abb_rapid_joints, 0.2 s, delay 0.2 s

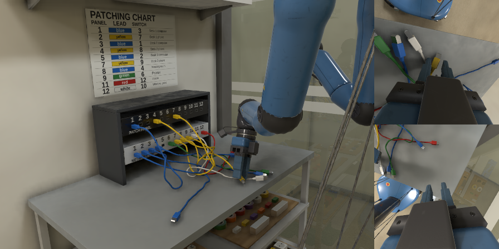R joints 32 -7 136 17 -111 -61, 386 -340 219, 38 7 -92, 56 -81 17, 24. L joints -46 18 69 -12 -105 -134, 387 -35 25, -7 36 -93, -1 93 36, 29. Torso joints 755. Base. Camera -139 761 437, 67 -70 -24, -73 -69 -4
T_ROB_R: MoveAbsJ [32.4,-7.4,136.2,16.5,-110.7,-60.8], vmax, fine, tool0;
T_ROB_R: g_MoveTo 24.1;
T_ROB_L: MoveAbsJ [-45.7,17.9,69.3,-12.0,-105.2,-134.4], vmax, fine, tool0;
T_ROB_L: g_MoveTo 28.8;
Set_torso [754.9];
Set_base [0.0,0.0,0.0];

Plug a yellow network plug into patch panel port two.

T_ROB_R: MoveAbsJ [32.5,-7.4,136.1,16.6,-110.7,-60.9], vmax, fine, tool0;
T_ROB_L: MoveAbsJ [-47.1,17.9,68.9,-14.0,-104.4,-137.6], vmax, fine, tool0;
T_ROB_L: g_MoveTo 28.9;
